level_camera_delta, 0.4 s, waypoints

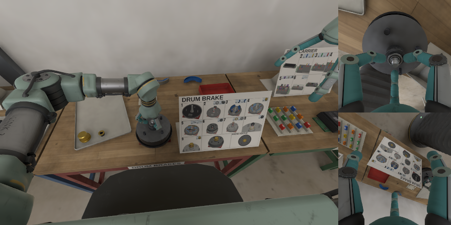R 373 225 296, 0 100 0, -100 0 -9, 142, tips 0 -82 147, 71 41 147, -71 41 147. L -81 550 366, 0 100 0, 43 0 90, 41, tips 0 29 133, 24 -14 132, -24 -14 132. Base. Head -5 52. Camera 682, 0 79 61, 100 0 0

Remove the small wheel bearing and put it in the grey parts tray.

R500500500500500500500 L500515500499500500501t500500500i500500499m500499500 B500500500
